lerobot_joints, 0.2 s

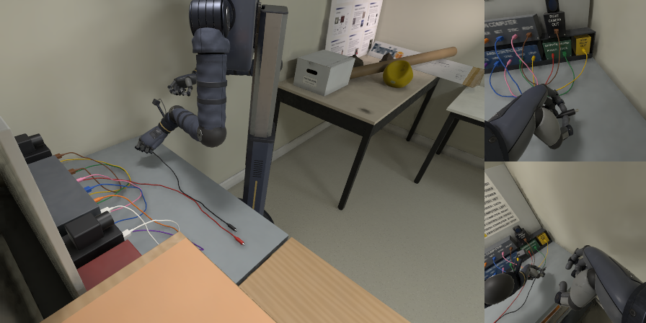R joints -42 4 11 125 73 -54 -9, 281 -122 223, 3 85 -53, 100 -4 0, 15, tips 17 25 106, 18 68 107, 6 44 74, -10 40 66, -21 39 59. L joints -6 16 -52 96 -42 -76 135, 383 100 66, 44 -25 -86, -49 -87 0, 1, tips 18 -34 106, 19 -56 108, 7 -44 67, -10 -42 60, -21 -40 54. Torso joints 881. Base. Camera -91 1106 786, 4 -81 -59, -99 -9 6
{"right_j1.pos": -41.7, "right_j2.pos": 3.9, "right_j3.pos": 11.0, "right_j4.pos": 125.4, "right_j5.pos": 73.0, "right_j6.pos": -54.3, "right_j7.pos": -8.6, "right_grip.pos": 16, "right_thumb_x.pos": 17.4, "right_thumb_y.pos": 25.4, "right_thumb_z.pos": 106.2, "right_index_x.pos": 17.6, "right_index_y.pos": 67.8, "right_index_z.pos": 107.4, "right_middle_x.pos": 6.3, "right_middle_y.pos": 43.6, "right_middle_z.pos": 74.0, "right_ring_x.pos": -9.8, "right_ring_y.pos": 40.2, "right_ring_z.pos": 65.8, "right_little_x.pos": -21.0, "right_little_y.pos": 39.4, "right_little_z.pos": 59.1, "left_j1.pos": -5.5, "left_j2.pos": 16.4, "left_j3.pos": -52.4, "left_j4.pos": 96.4, "left_j5.pos": -41.8, "left_j6.pos": -75.8, "left_j7.pos": 134.7, "left_grip.pos": 1, "left_thumb_x.pos": 17.6, "left_thumb_y.pos": -34.0, "left_thumb_z.pos": 106.3, "left_index_x.pos": 18.8, "left_index_y.pos": -56.4, "left_index_z.pos": 108.0, "left_middle_x.pos": 6.6, "left_middle_y.pos": -43.7, "left_middle_z.pos": 67.5, "left_ring_x.pos": -9.6, "left_ring_y.pos": -41.6, "left_ring_z.pos": 59.8, "left_little_x.pos": -21.4, "left_little_y.pos": -40.4, "left_little_z.pos": 54.2, "t1.pos": 880.9, "forward.pos": 0.0, "left.pos": 0.0, "turn_left.pos": 0.0}

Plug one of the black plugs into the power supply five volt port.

{"right_j1.pos": -41.8, "right_j2.pos": 3.9, "right_j3.pos": 11.0, "right_j4.pos": 125.4, "right_j5.pos": 73.0, "right_j6.pos": -54.3, "right_j7.pos": -8.6, "right_grip.pos": 15, "right_thumb_x.pos": 18.0, "right_thumb_y.pos": 25.4, "right_thumb_z.pos": 106.6, "right_index_x.pos": 17.6, "right_index_y.pos": 67.8, "right_index_z.pos": 107.3, "right_middle_x.pos": 6.3, "right_middle_y.pos": 43.5, "right_middle_z.pos": 73.3, "right_ring_x.pos": -9.8, "right_ring_y.pos": 40.1, "right_ring_z.pos": 65.8, "right_little_x.pos": -21.5, "right_little_y.pos": 39.4, "right_little_z.pos": 58.5, "left_j1.pos": -8.8, "left_j2.pos": 19.1, "left_j3.pos": -51.1, "left_j4.pos": 102.8, "left_j5.pos": -42.2, "left_j6.pos": -78.7, "left_j7.pos": 134.2, "left_grip.pos": 0, "left_thumb_x.pos": 18.5, "left_thumb_y.pos": -38.0, "left_thumb_z.pos": 104.4, "left_index_x.pos": 19.8, "left_index_y.pos": -52.4, "left_index_z.pos": 106.0, "left_middle_x.pos": 6.6, "left_middle_y.pos": -43.7, "left_middle_z.pos": 64.5, "left_ring_x.pos": -10.6, "left_ring_y.pos": -42.6, "left_ring_z.pos": 57.8, "left_little_x.pos": -21.4, "left_little_y.pos": -41.4, "left_little_z.pos": 52.2, "t1.pos": 880.9, "forward.pos": 0.0, "left.pos": 0.0, "turn_left.pos": 0.0}
